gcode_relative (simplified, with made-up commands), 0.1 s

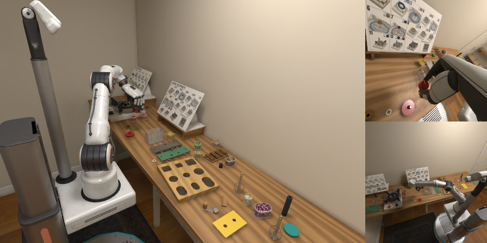R 465 486 205, 0 0 -100, 67 -74 0, 14, tips 22 42 176, 22 90 178, 9 64 89, -14 60 80, -31 59 72. Base. Camera -85 -807 748, 55 73 -41, 81 -58 5

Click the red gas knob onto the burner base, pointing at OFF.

G91 G1 X0.2 Y-0.8 Z0.2 A0.0 B0.0 C0.0 S0.5
M100 (base) -0.5 2.2 0.0
